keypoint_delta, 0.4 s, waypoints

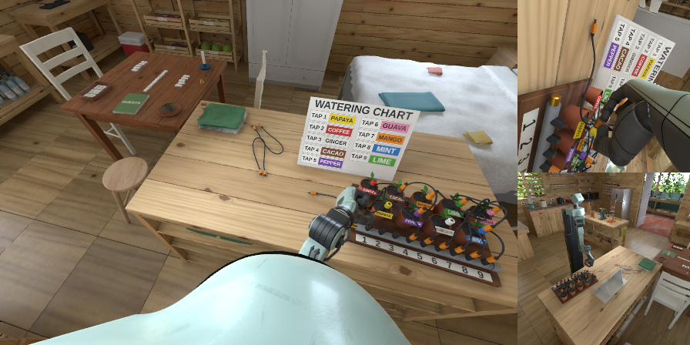R 368 621 322, 93 36 2, -7 12 99, 0, tips 24 42 129, 27 67 132, 8 54 76, -13 52 67. Base. Camera 1575, 0 79 61, 100 0 0

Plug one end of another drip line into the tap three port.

R533496473499506524493508523t502516492i500485491m500500500r500500500 B500500500
